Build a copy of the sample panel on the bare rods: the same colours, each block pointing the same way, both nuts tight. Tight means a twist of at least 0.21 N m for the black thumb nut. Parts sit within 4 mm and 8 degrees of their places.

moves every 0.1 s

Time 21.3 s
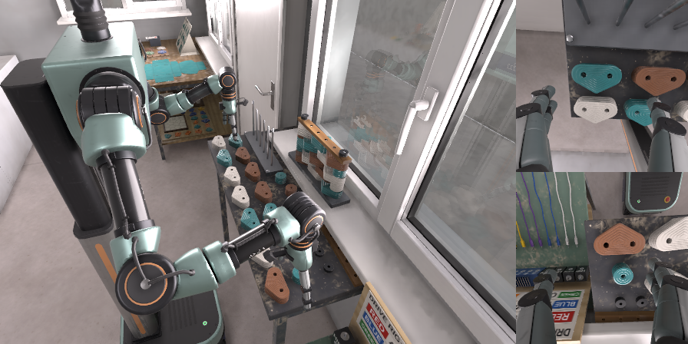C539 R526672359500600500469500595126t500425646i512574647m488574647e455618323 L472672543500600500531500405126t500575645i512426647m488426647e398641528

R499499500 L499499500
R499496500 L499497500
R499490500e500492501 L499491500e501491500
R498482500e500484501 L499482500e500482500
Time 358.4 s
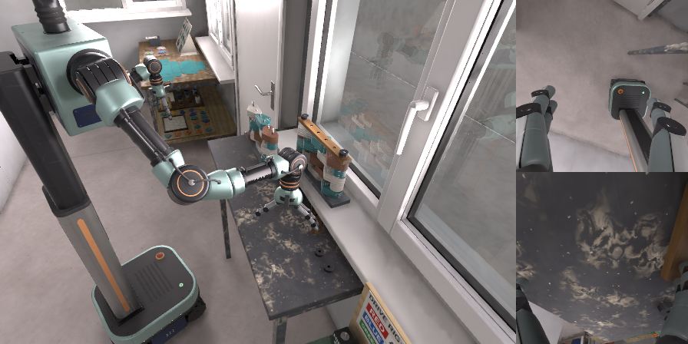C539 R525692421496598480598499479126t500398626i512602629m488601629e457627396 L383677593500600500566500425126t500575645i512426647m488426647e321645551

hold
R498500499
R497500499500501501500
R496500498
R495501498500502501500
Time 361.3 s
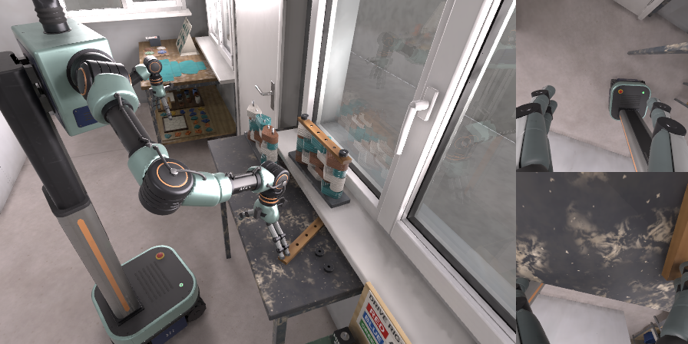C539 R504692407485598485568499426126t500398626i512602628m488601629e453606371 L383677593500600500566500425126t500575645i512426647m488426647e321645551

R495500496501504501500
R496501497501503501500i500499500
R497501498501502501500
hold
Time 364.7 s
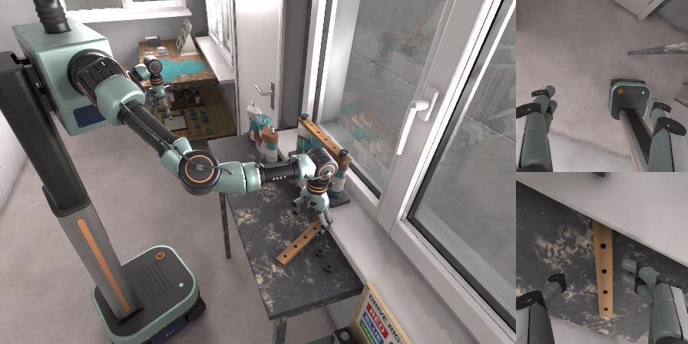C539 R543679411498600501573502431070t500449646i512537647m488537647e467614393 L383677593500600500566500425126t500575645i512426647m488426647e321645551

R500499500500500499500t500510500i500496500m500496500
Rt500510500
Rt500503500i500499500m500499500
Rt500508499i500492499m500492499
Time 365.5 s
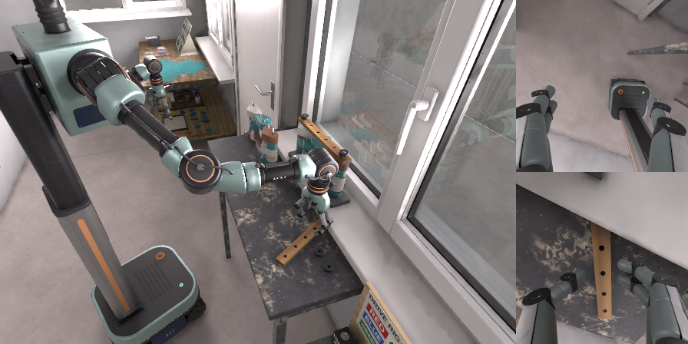C539 R544680411499600501573501431046t500467645i512530647m488530647e467614393 L383677593500600500566500425126t500575645i512426647m488426647e321645551

R498505500
R498508500
R499510501500500499500
R498512501
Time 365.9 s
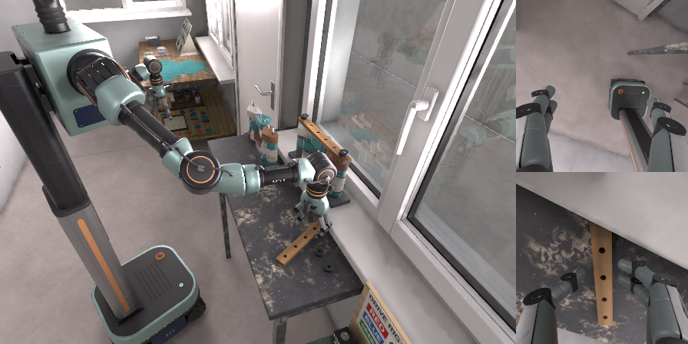C539 R544684411499600501573501431046t500467646i512531647m488530647e467616395 L383677593500600500566500425126t500575645i512426647m488426647e321645551

R498512501
R499511501
R499508501
R498504500
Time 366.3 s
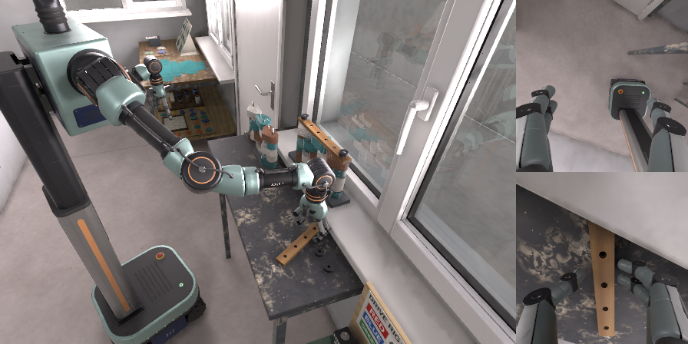C539 R544688411499600501573501431046t500467646i512531647m488530647e466618397 L383677593500600500566500425126t500575645i512426647m488426647e321645551

hold
hold
hold
R499500500
R499503500
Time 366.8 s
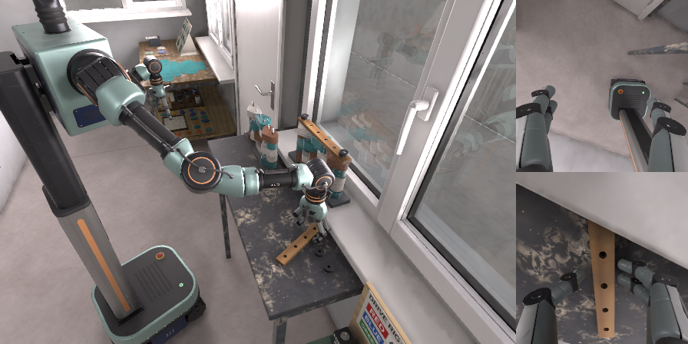C539 R544689411500600500573501431046t500467646i512531647m488530647e466618397 L383677593500600500566500425126t500575645i512426647m488426647e321645551

R499503501
hold
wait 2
R499499500m500501500
Rt500505500i500495500m500495500
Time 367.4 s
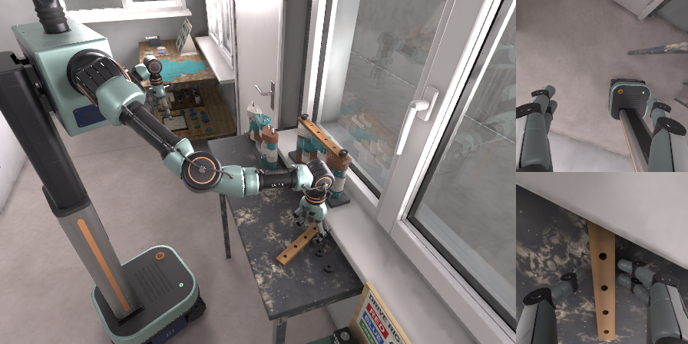C539 R544690411500600500573500431046t500467646i512531647m488531647e466618398 L383677593500600500566500425126t500575645i512426647m488426647e321645551

hold
Rt500505500i500495500m500495500
Rt500505500i500495500m500495500
Rt500505500i500495500m500495500
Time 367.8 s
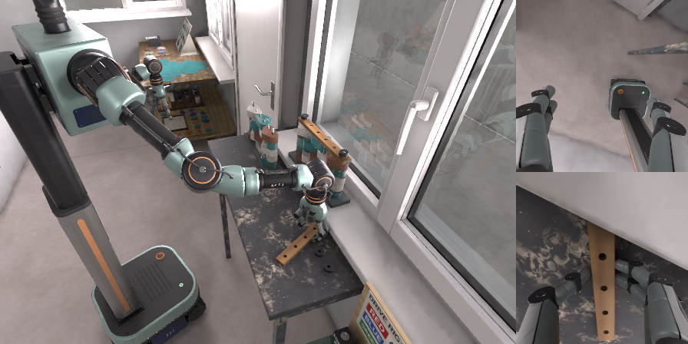C539 R544690411500600500573500431033t500474646i512525647m488525647e466618398 L383677593500600500566500425126t500575645i512426647m488426647e321645551

Rt500505500i500495500m500495500
Rt500505500i500495500m500495500
Rt500503499i500498499m500498499
Rt500513495i500490497m500490497
Rt500522491i500483494m500483494
Rt500526488i500480492m500479492
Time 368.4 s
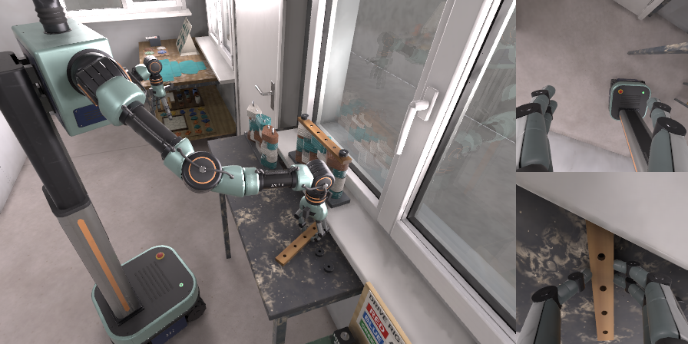C539 R544690411500600500573500431027t500478645i512522646m488522646e466618398 L383677593500600500566500425126t500575645i512426647m488426647e321645551

hold
Ri500479492m500479492
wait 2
R496498499500499500500
R493498497500498500500
R490497496500495499500
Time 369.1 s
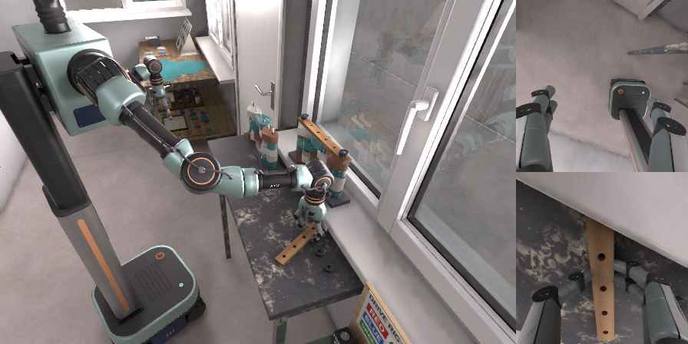C539 R543690411499600500573501432026t500479645i512522646m488522646e466618396 L383677593500600500566500425126t500575645i512426647m488426647e321645551

R489497497500493499500
R488498498500491500500
R488499500500490500500
R489498501500489500500
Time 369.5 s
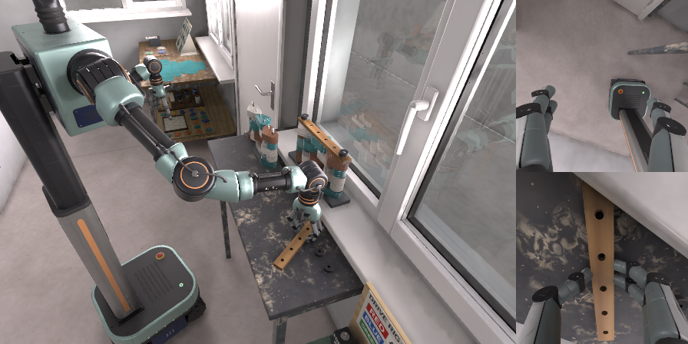C539 R538690410500600500581500442026t500479645i512522646m488522646e462618390 L383677593500600500566500425126t500575645i512426647m488426647e320645551

R490498502500489500500
R491498502500490500500
R491498503500490500500
R491498504500489500500
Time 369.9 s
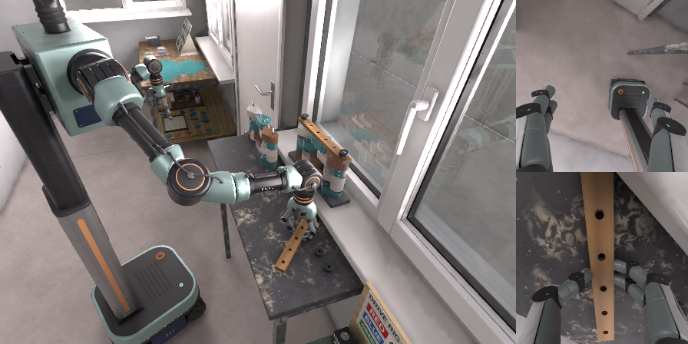C539 R535690411500600500589500455026t500479645i512522646m488522646e460617387 L383677593500600500566500425126t500575645i512426647m488426647e321645551

R491498505500489500500
R492498506500490500500
R492499507500490500500
R492499509500489500500
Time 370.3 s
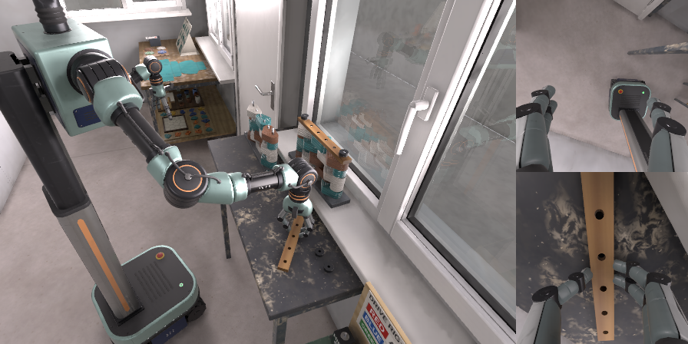C539 R532690414500600500595500470026t500479645i512522646m488522646e459617385 L383677593500600500566500425126t500575645i512426647m488426647e321645551

R491498510500489500500
R491498510500491500500
R492499510500492500500
R494499508501494500500
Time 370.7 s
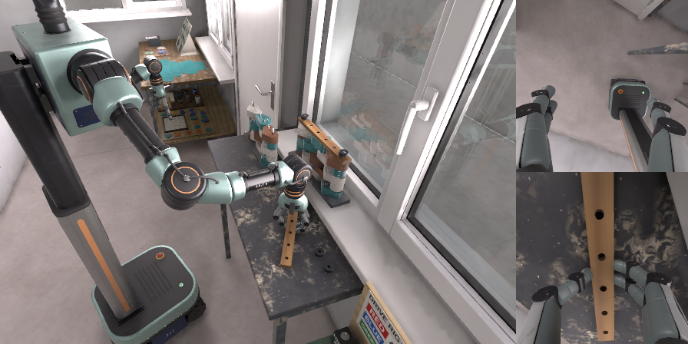C539 R529690418500600500599500483026t500479645i512522646m488522646e458618384 L383677593500600500566500425126t500575645i512426647m488426647e321645551

R495498507501495500500
R497498503
hold
hold
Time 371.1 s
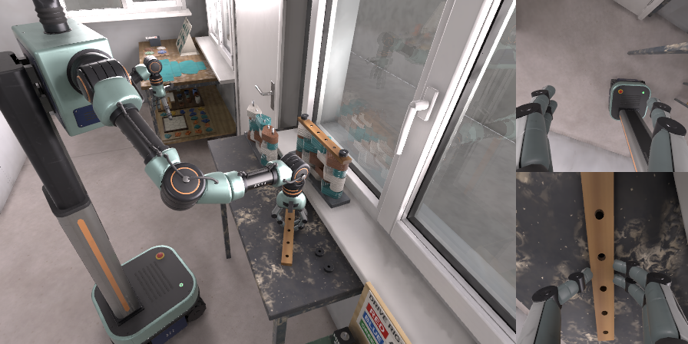C539 R528690419500600500599500488026t500479645i512522646m488522646e457618384 L383677593500600500566500425126t500575645i512426647m488426647e321645551

hold
R499496500 L499498500
R499491500e501494503 L499492500e501493500
R499483500e501486503 L499484500e501484500
R499477500e501480502 L498477500e500478500
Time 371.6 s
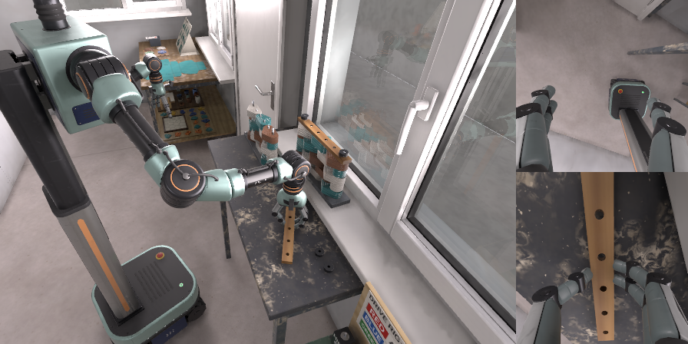C539 R528686419500600500599500488026t500479645i512522646m488522646e457615385 L383674593500600500566500425126t500575645i512426647m488426647e321642551

R498471500e501476500 L498473500e501477502
R498472500e501476499 L498473500e501478502
R498476499e501480501 L499477500e501479501
R499477499e501480502 L499478500e501479500
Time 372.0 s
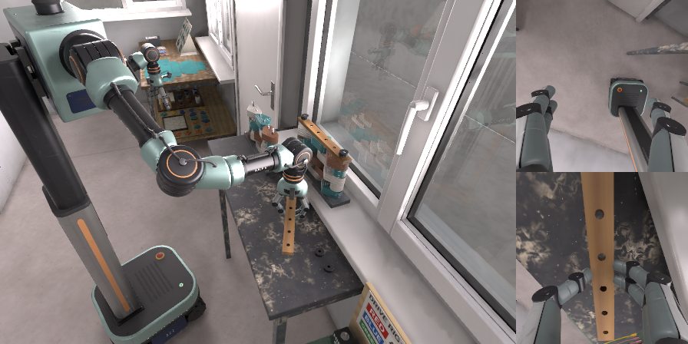C539 R528675420500600500599500488026t500479645i512522646m488522646e458604384 L383663593500600500566500425126t500575645i512426647m488426647e321633552

R499478500e501480502 L499479500e501479500
R498477500e500480502 L498478500e501479500
R498477500e500480502 L498479499e501479500
R498479499e500482503 L498481499e501480499
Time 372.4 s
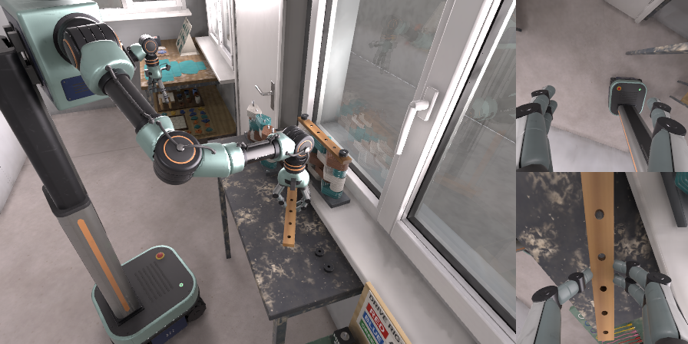C539 R528666420500600500599500488026t500479645i512522646m488522646e458595384 L383654593500600500566500425126t500575645i512426647m488426647e321623552

R498486499e499486505 L498487500e501482497
R499493500500500500500 L499494500
hold
hold
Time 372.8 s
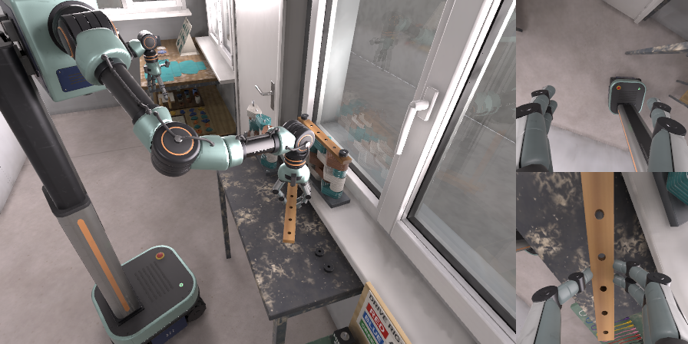C539 R528663419500600500599500488026t500479645i512522646m488522646e457592385 L383651593500600500566500425126t500575645i512426647m488426647e321619551

R499498500
hold
R498497500
R498492501500498500500 L498499500
